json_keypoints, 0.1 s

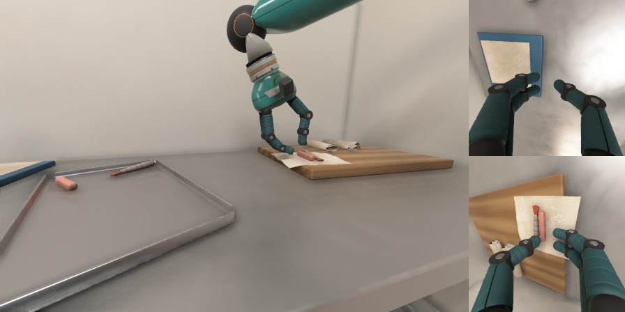R 518 -270 904, -7 -45 -89, 13 88 -46, 19, tips 0 -19 146, 12 18 146, -12 18 146. L 507 308 936, 19 0 -98, -98 1 -19, 21, tips 0 20 145, 12 -19 146, -12 -18 147. Base. Head -18 12. Camera 184 -29 958, 93 -30 -21, -31 -95 0
{"right": {"points": [525.7, -216.4, 1010.5, 515.1, -287.6, 912.5, 520.1, -253.2, 894.8], "thumb": [0.0, -18.6, 145.6], "index": [11.5, 17.6, 146.5], "middle": [-11.5, 17.6, 146.4]}, "left": {"points": [483.8, 308.5, 1053.4, 486.8, 308.2, 931.6, 527.0, 307.8, 939.5], "thumb": [0.0, 19.6, 145.3], "index": [11.5, -18.7, 146.4], "middle": [-11.5, -18.3, 146.5]}, "base": [0.0, 0.0, 0.000], "head": [-0.313, 0.209]}

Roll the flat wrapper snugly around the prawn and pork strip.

{"right": {"points": [527.8, -204.2, 1009.1, 515.9, -277.4, 912.8, 521.6, -243.7, 894.3], "thumb": [0.0, -18.5, 144.8], "index": [11.5, 18.3, 147.2], "middle": [-11.5, 17.6, 146.8]}, "left": {"points": [483.8, 308.5, 1053.2, 486.4, 308.1, 931.4, 527.4, 307.8, 939.5], "thumb": [0.0, 19.7, 145.3], "index": [11.5, -19.1, 146.3], "middle": [-11.5, -18.4, 146.5]}, "base": [0.1, -0.1, 0.000]}
